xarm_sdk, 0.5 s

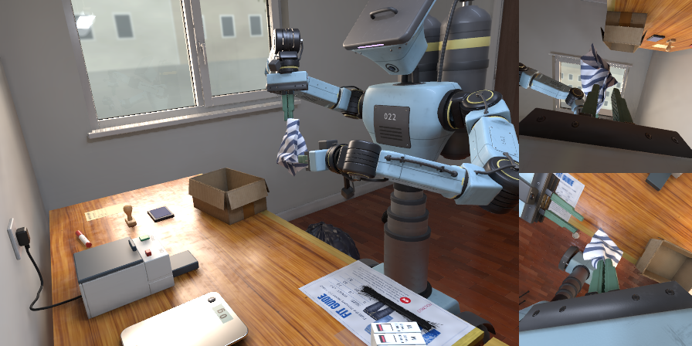R 468 -60 362, 13 12 -98, 71 -71 0, 2. L 494 50 264, -7 -98 -18, 99 -9 8, 23. Camera 1045 757 510, -47 -83 -30, -85 52 -9
right.set_servo_cartesian([468.4, -60.1, 361.9, 179.9, -10.1, 45.0])
right.set_gripper_position(14)
left.set_servo_cartesian([494.2, 49.6, 263.8, 155.8, 78.6, 61.2])
left.set_gripper_position(179)

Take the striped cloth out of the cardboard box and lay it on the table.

right.set_servo_cartesian([468.4, -60.3, 361.8, 179.9, -10.1, 45.1])
right.set_gripper_position(0)
left.set_servo_cartesian([476.8, 16.3, 254.4, 134.0, 78.8, 49.6])
